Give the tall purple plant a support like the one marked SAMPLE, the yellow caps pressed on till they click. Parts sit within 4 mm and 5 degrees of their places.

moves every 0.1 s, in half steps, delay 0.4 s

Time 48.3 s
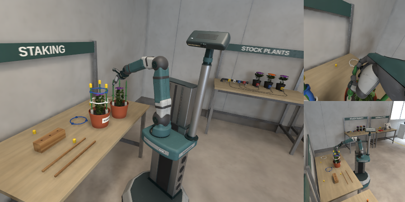C522 R425607588446584496489498599000t518535605i520556608m505537572e515540498

Rt500502499i500498499
R504496501t500499500i500501500m500500499
R518472502500504500500t500496502i500503500m500501499
R532444502501506501500t500494502i500505500
R535422499501506501500t499488500i498515499m500503501
R523418495499504501500t499491500i498512500m501504502
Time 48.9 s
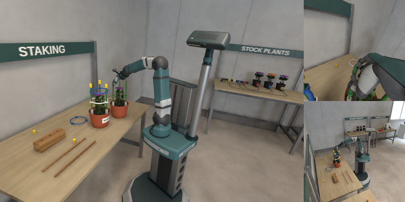C522 R425608587446584496489498599000t518535605i521556608m505536573e515540498

R486432477497496500500i497508500m501505502
R448452458499488501500t500499500i498502500
R427472448497484503500
R422482442497484503500
R422486439497482503500m500501500
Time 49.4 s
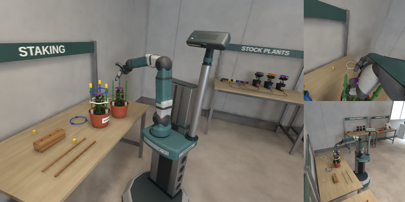C522 R431595588445584498492497600012t517526607i520567608m505539572e521539492

R422486439499484504500
R434490449497486503500
R453492462499490501500
R473494478
hold
